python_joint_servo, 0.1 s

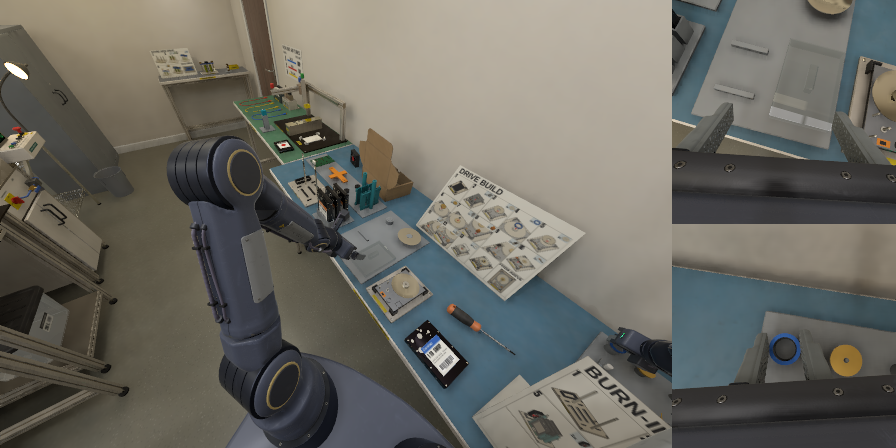R joints 28 50 -16 69 30 20 130, 608 -563 50, 55 -15 -82, -26 -97 0, 31. L joints -1 23 -15 125 123 10 24, 491 234 126, 61 -20 -76, -31 -95 0, 101. Torso joints 580. Camera 44 38 735, 61 34 -71, 49 -87 0
right.servo_j([0.495, 0.867, -0.283, 1.204, 0.528, 0.351, 2.274])
right.gripper.move(0.031)
left.servo_j([-0.009, 0.399, -0.262, 2.176, 2.140, 0.175, 0.417])
left.gripper.move(0.101)
torso.move(0.580)

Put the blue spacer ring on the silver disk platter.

right.servo_j([0.470, 0.825, -0.307, 1.205, 0.489, 0.391, 2.325])
right.gripper.move(0.021)
left.servo_j([-0.007, 0.397, -0.258, 2.176, 2.137, 0.173, 0.420])
